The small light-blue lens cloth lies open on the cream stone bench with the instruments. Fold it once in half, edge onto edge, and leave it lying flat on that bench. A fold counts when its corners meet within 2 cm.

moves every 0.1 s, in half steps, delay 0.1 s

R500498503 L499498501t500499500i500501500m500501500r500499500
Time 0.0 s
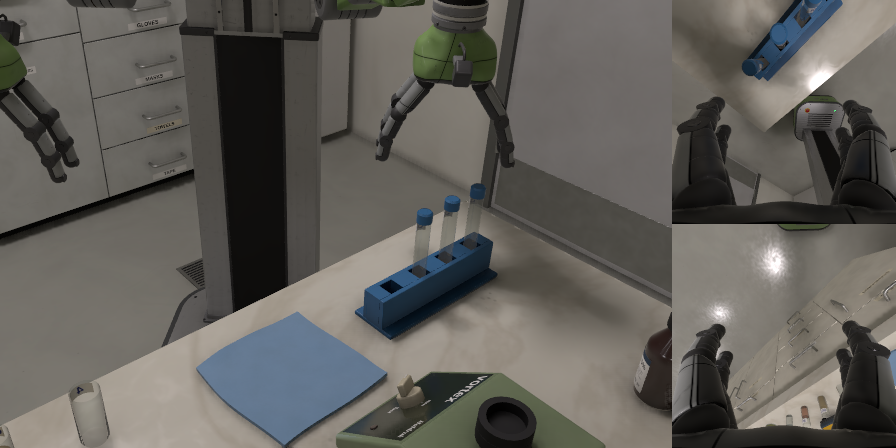C532 R407593429500600500600500493126t518426647i518574647m482574647r482426647e407551504 L535593444500600500400500507126t518574647i518426647m482426647r482574647e516556514

L497496500500504500500t500494500i500506500m500506500r500494500
L494494497500508500500t500489500i500512500m500512500r500488500
R497500503 L487490488500518500500t500489500i500511500m500511500r500489500
L479484478500530500500t500491500i500511500m500511500r500489500
L473480468499542499500t500494500i500511500m500511500r500489500
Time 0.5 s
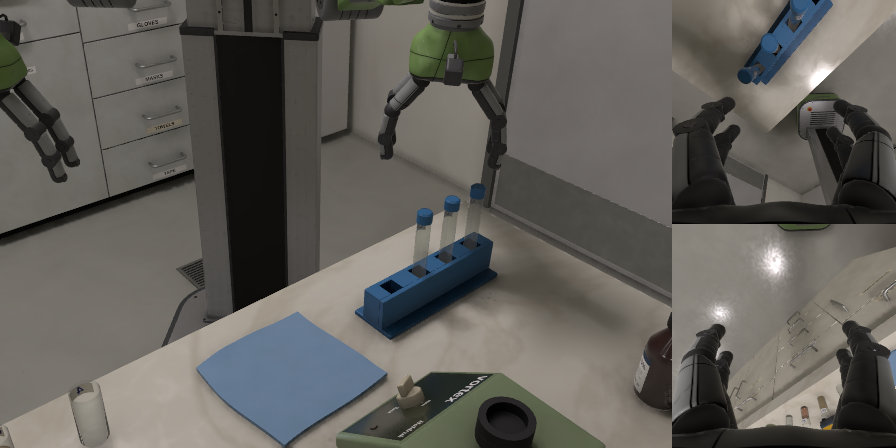C532 R407593429500600500600500493126t518426647i518574647m482574647r482426647e407551504 L533591441500600500402500518107t518562647i518439647m482439647r482561647e516555513

L465480458499552499500t500495500i500511500m500511500r500489500
L459480453497558497500t500495500i500511500m500511500r500489500
L459484453497558497500t500493500i500511500m500511500r500489500e486492455
L459486453497558497500t500492500i500511500m500511500r500489500e485488457
L458490451496560496500t500491500i500511500m500511500r500489500e481488459
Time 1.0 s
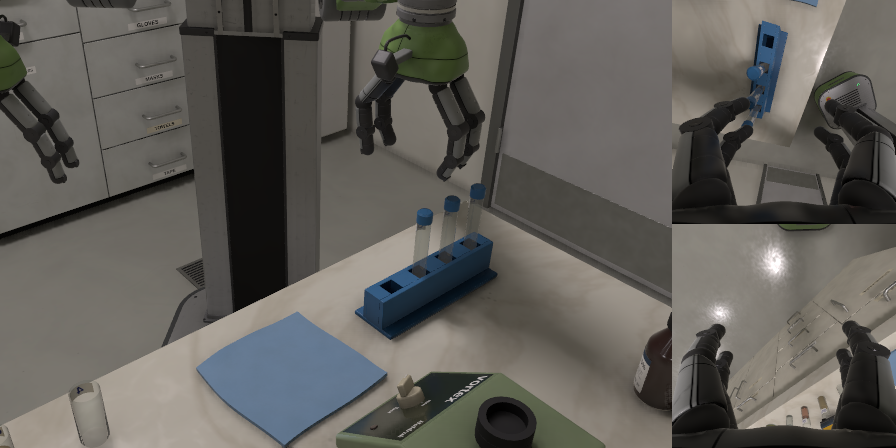C532 R407593429500600500600500493126t518426647i518574647m482574647r482426647e407551504 L523587429502600499423502563080t518552647i518455647m482455647r482544647e513552502

L458492451495560493500t500491500i500512500m500512500r500488500e478490462
L459494450495560493500t500491500i500512500m500512500r500488500
L458494449495560493500t500492500i500511500m500511500r500489500
L458496451495558490500t500489500i500506500m500506500r500494500e475498462
L458498451495558490500t500488500i500504500m500504500r500496500e473492468
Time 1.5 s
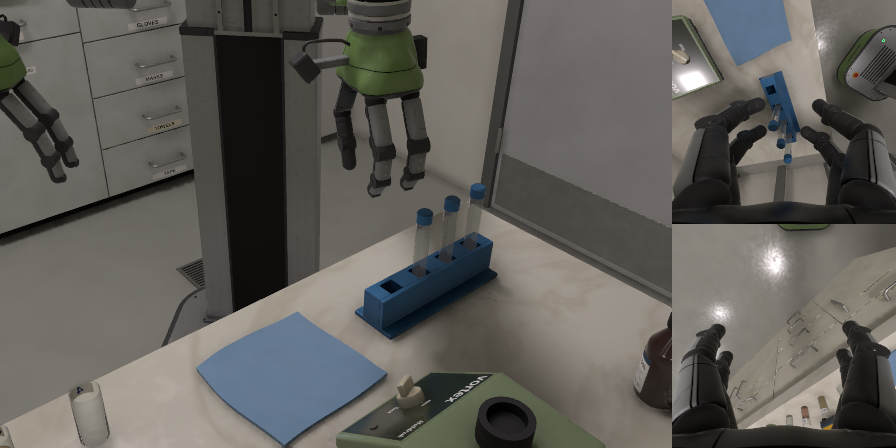C532 R407593429500600500600500493126t518426647i518574647m482574647r482426647e407551504 L512585414506600495469507595049t518538647i518472647m482472647r482528647e507550491

L458500451495560488500t500498499i500503499m500503499r500497499
L458502451495560488500t500493498i500513496m500513496r500487496
L458502451496558486500t500496500i500501500m500501500r500499500
L459504450496558483500t500494499i500506499m500506499r500494499
L458506451495558482500t500486497i500515495m500515495r500485495
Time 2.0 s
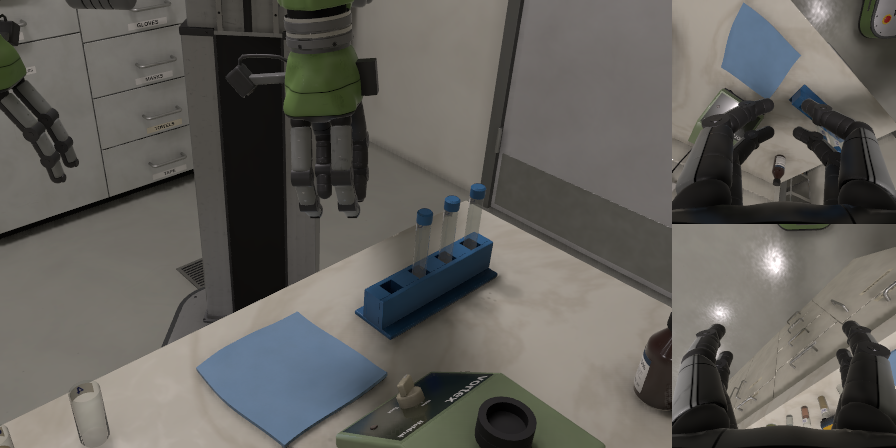C532 R407593429500600500600500493126t518426647i518574647m482574647r482426647e407551504 L501586400513598488524509597030t518526646i518480646m482480646r482520646e500549482

L462508455498556482500t500499501i500495501m500495501r500505501
L465508461498550482500
L471508469498540485500
L479508476498532487500
L485506484498524490500
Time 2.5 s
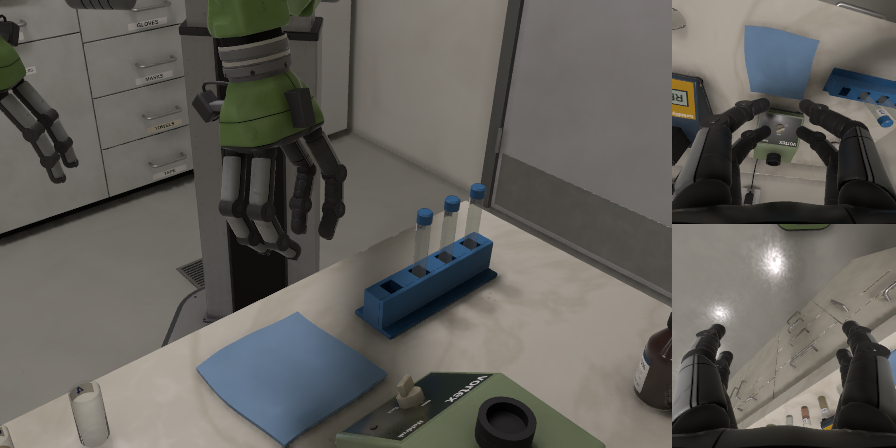C532 R406593429500600500600500493126t518426647i518574647m482574647r482426647e407551504 L492588388521596479565502576032t518524647i518476646m482476646r482524646e492545476

L492502491497514495500
L497500497497506497500
L500500503499502499500
hold
L500498506
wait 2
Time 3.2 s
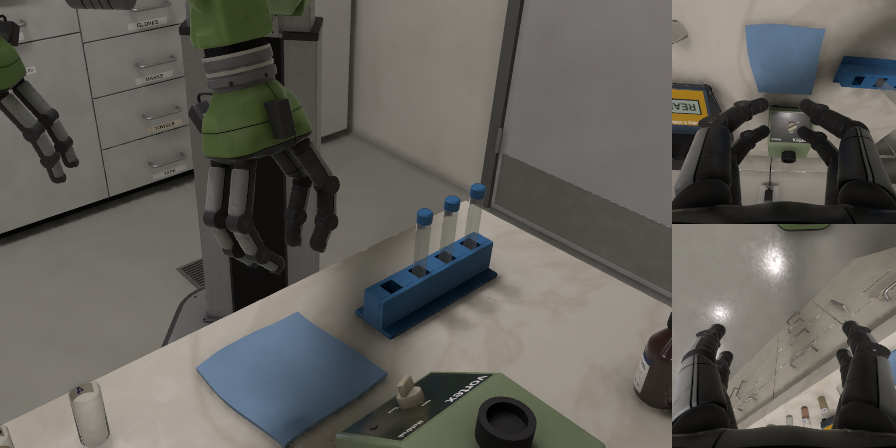C532 R407593429500600500600500493126t518426647i518574647m482574647r482426647e407551504 L490589385523594476572500569033t518524647i518475647m482475647r482525647e490544475

hold
L502498510
hold
L500498508
hold
L500498506
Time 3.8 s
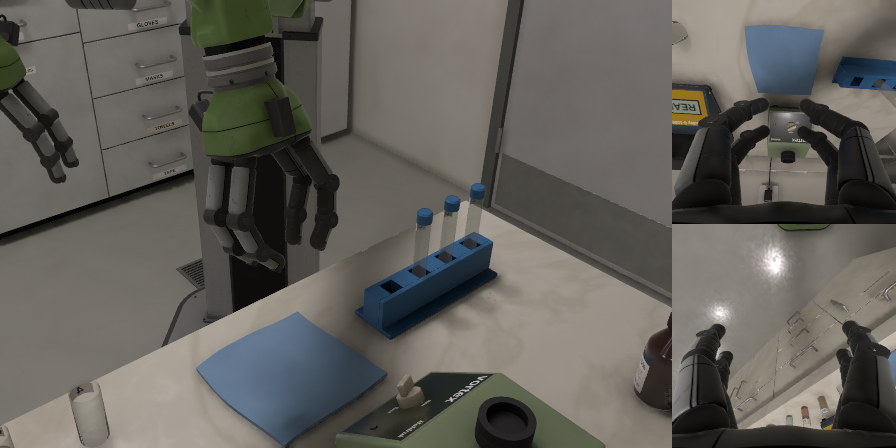C532 R407593429500600500600500493126t518426647i518574647m482574647r482426647e407551504 L490589386523594476572500569033t518524647i518475647m482475647r482525647e490545476

hold
R500504503 L502504504
R500516503e500518494 L502516504e500514497
R500532503e500534494 L500532506e500532497
R500544503e500546494 L500546506e500544497
R500552503e500552497 L502552504e501546499
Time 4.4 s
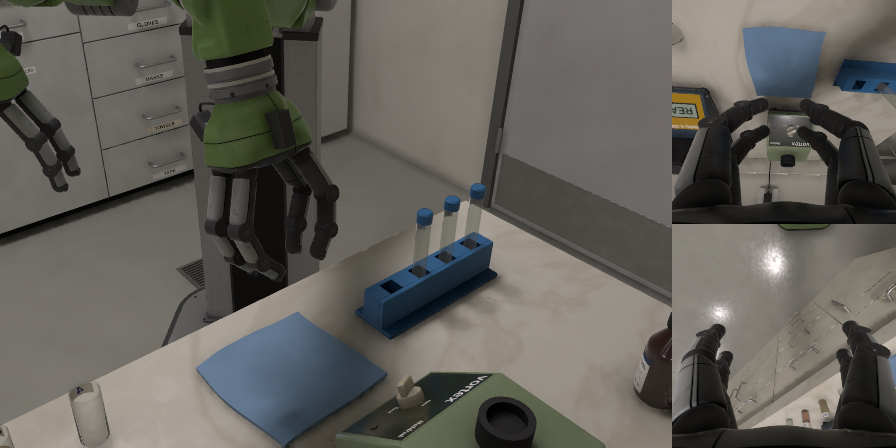C532 R407597429500600500600500493126t518426647i518574647m482574647r482426647e407555504 L490593386523595476572500569033t518524647i518475647m482475647r482525647e490549475

R500554503e500552497 L502552504e501546499
R500548503e500548494 L500548506e500542497
R500542503e500544494 L500542506e500538497
R500538503e500542494 L500540506e500536497
R500538503e500540494 L502538504e500536497
